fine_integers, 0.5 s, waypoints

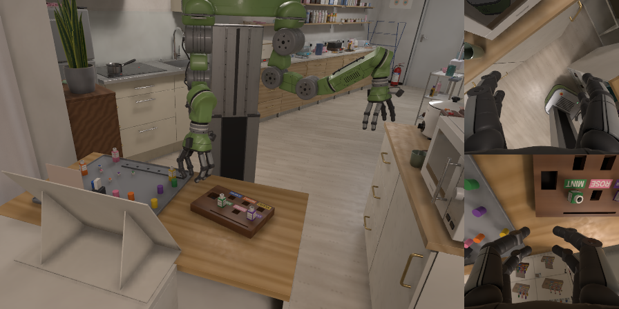R 554 -256 148, 14 -12 -98, 69 73 1, 36, tips 18 -26 147, 18 26 146, -18 26 147, -18 -26 146. L 391 510 253, 15 14 -98, 46 -89 -6, 126, tips 18 74 147, 18 -74 147, -18 -74 147, -18 74 147. Base. Camera 1476 -318 672, -88 18 -43, 18 98 4
55411,-25603,14819,10981,27494,-859,3581,1841,-2581,14656,1842,2600,14636,-1842,2582,14670,-1842,-2582,14626,39063,50951,25316,-29395,-7045,-2708,12610,1842,7400,14657,1842,-7407,14654,-1842,-7407,14654,-1842,7407,14654,0,0,0

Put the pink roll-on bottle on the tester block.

43332,-39201,14717,10924,27612,-921,3675,1841,-2588,14655,1842,2645,14639,-1842,2547,14650,-1842,-2532,14617,39049,50937,25333,-29389,-7043,-2711,12610,1842,7400,14657,1842,-7408,14653,-1842,-7408,14653,-1842,7407,14654,-12,1,0
